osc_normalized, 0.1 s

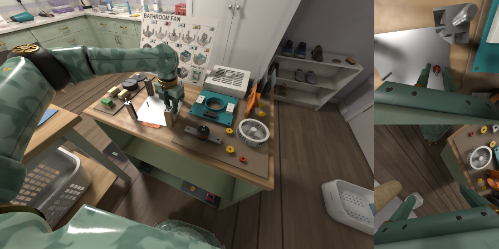R 419 -359 1113, 0 0 -100, 50 87 0, 110. L 559 184 879, 0 0 -100, -34 -94 0, 30. Base. Head 14 51. Camera 187 19 1261, 61 16 -78, 25 -97 0

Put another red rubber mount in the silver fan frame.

[0.000, 0.000, 0.000, 0.000, 0.000, 0.000, -1.00, 0.003, 0.000, 0.021, 0.000, 0.000, 0.000, 0.45, 0.000, 0.000, 0.000, 0.000, 0.000]
